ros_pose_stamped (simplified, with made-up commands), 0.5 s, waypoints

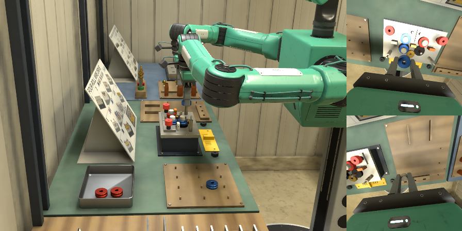R 543 -246 161, 0 0 -100, 6 -100 0, 19. L 524 14 163, 0 0 -100, 5 -100 -1, 34. Base. Camera 613 1373 633, -3 -93 -36, -100 2 3
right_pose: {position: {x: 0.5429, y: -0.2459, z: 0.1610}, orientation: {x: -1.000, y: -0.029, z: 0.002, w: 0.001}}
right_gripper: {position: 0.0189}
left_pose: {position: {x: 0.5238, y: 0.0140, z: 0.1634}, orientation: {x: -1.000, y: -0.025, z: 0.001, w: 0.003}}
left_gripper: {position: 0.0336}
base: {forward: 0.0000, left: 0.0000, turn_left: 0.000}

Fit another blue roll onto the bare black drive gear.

right_pose: {position: {x: 0.5426, y: -0.2465, z: 0.1611}, orientation: {x: -1.000, y: -0.029, z: 0.002, w: 0.002}}
right_gripper: {position: 0.0000}
left_pose: {position: {x: 0.5392, y: -0.0461, z: 0.1272}, orientation: {x: -1.000, y: -0.025, z: -0.002, w: 0.000}}
left_gripper: {position: 0.0003}
base: {forward: 0.0000, left: -0.0001, turn_left: 0.000}
